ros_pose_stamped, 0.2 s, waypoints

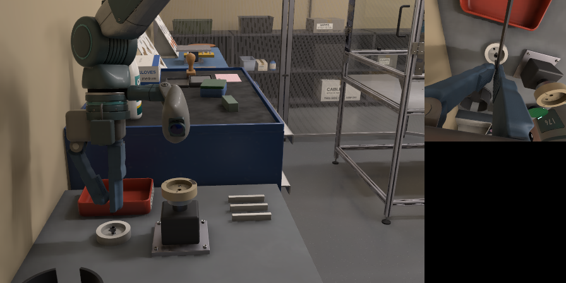R 625 -229 70, -4 20 -98, -98 -18 0, 3. Camera 354 342 392, 17 -92 -34, -98 -18 0
pose: {position: {x: 0.6245, y: -0.2287, z: 0.0695}, orientation: {x: -0.765, y: 0.635, z: 0.081, w: 0.064}}
gripper: {position: 0.0033}

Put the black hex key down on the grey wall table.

pose: {position: {x: 0.6046, y: -0.2326, z: 0.0968}, orientation: {x: -0.674, y: 0.735, z: 0.068, w: 0.043}}
gripper: {position: 0.0000}
